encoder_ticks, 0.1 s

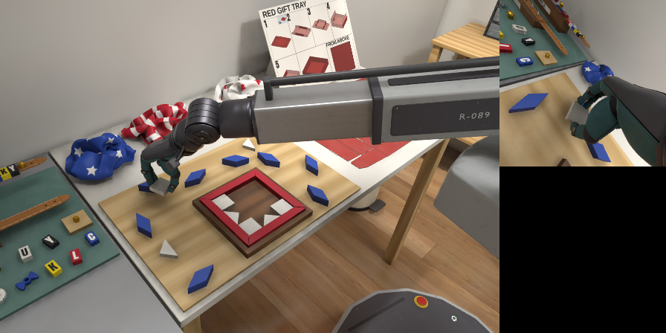R joints -55 78 181 -19 -44 32, 512 605 870, 1 1 -100, 84 54 2, 35, tips 15 21 122, 24 71 123, 7 71 123, -8 29 65, -17 31 56. Torso joints 701. Base. Camera -167 784 1492, 66 -40 -64, -49 -87 4
1426,2941,181,1831,1546,2407,35,15,21,122,24,71,123,7,71,123,-8,29,65,-17,31,56,701,0,0,2048

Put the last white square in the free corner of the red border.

1495,2934,121,2120,1584,1940,20,16,33,119,23,64,122,6,65,122,-8,29,64,-17,31,57,701,0,0,2048
